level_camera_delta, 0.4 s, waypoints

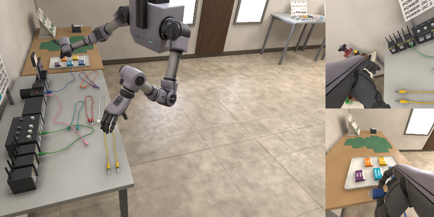R -815 801 1833, -47 88 -1, 17 10 98, 6, tips 12 31 107, 22 59 110, 5 45 63, -12 43 56, -28 40 51. L -173 635 783, 0 100 0, 72 0 70, 96, tips 15 12 123, 26 -106 124, 5 -106 125, -16 -106 122, -40 -102 103. Base. Camera 897, 4 57 82, 100 -6 0

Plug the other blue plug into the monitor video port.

R502511503500496501494t506517492i498481488m500500500r500500500l500500500 L500500500t500500500i500500500m500500500l500500500
